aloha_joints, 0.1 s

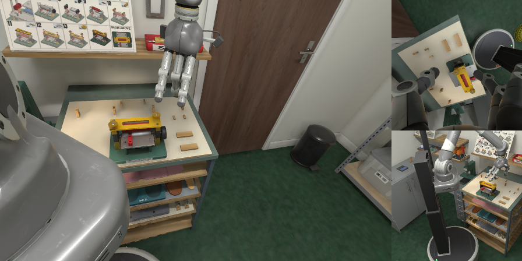R joints -53 38 -58 114 26 60 119, 543 61 1086, 0 0 -100, -96 -29 0, 80, tips 0 -53 176, 30 125 157, 0 50 178, -30 125 157. Torso joints 909. Base. Camera 65 -191 1374, 70 26 -66, 45 -88 13
[-0.933, 0.672, -1.009, 1.991, 0.457, 1.050, 2.085, 0.52, 0.000, -0.053, 0.176, 0.030, 0.125, 0.157, 0.000, 0.050, 0.178, -0.030, 0.125, 0.157, 0.909, 0.000, 0.000, 0.000]

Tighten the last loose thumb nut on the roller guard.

[-0.835, 0.648, -0.944, 1.971, 0.412, 1.028, 1.879, 0.53, 0.000, -0.053, 0.176, 0.030, 0.125, 0.157, 0.000, 0.050, 0.178, -0.030, 0.125, 0.157, 0.909, 0.000, 0.000, 0.000]
